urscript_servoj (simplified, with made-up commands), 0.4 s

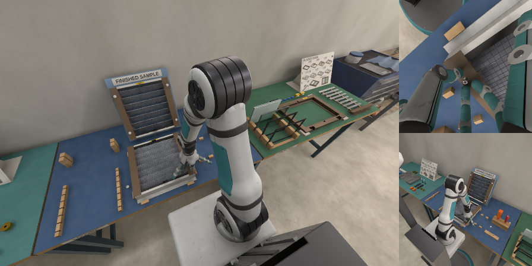R joints -7 22 137 -1 21 8, 407 42 68, -1 -1 -100, 100 -1 -1, 22, tips 0 -19 147, 109 -36 133, 11 16 147, -11 16 146, -113 -37 129. Torso joints 753. Base. Camera 12 156 845, 59 -26 -76, -40 -92 0
servoj([-0.1213, 0.3820, 2.3913, -0.0134, 0.3729, 0.1389])
rq_move(219)
set_thumb([0.000, -0.019, 0.147])
set_index([0.109, -0.036, 0.133])
set_middle([0.011, 0.016, 0.147])
set_ring([-0.011, 0.016, 0.146])
set_little([-0.113, -0.037, 0.129])
set_torso([0.753])
set_base([0.000, 0.000, 0.0000])

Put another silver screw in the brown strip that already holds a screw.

servoj([-0.1193, 0.3772, 2.3911, -0.0132, 0.3780, 0.1367])
rq_move(218)
set_index([0.112, -0.037, 0.129])
set_ring([-0.011, 0.015, 0.146])
set_little([-0.112, -0.036, 0.130])
